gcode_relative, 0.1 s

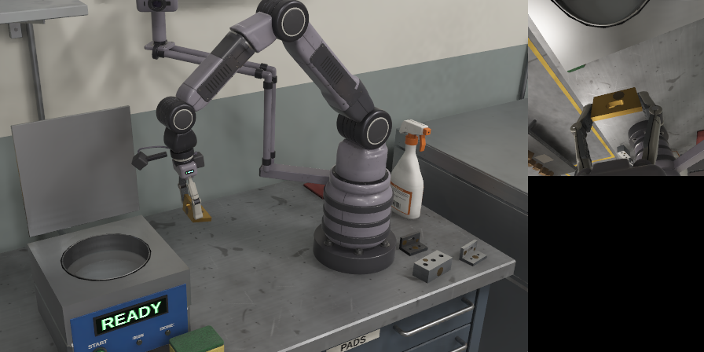R 334 -302 260, -8 9 -99, -77 -64 0, 60. Camera 1498 133 919, -88 -21 -43, -24 97 1

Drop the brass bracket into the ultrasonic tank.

G91 G1 X9.3 Y-17.8 Z2.5 A-0.3 B-0.5 C0.2 S45.5
